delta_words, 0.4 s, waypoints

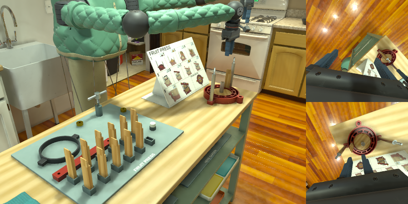R 394 375 1313, 1 100 0, -64 0 -77, 28. L 554 252 1601, 0 100 0, -16 0 -99, 110. Base. Camera 615, 0 45 89, 100 0 0

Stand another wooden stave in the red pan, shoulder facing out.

R left 106 up 23 near 99 ccw 1 L left 1 near 2 tipaway 0 B500500500
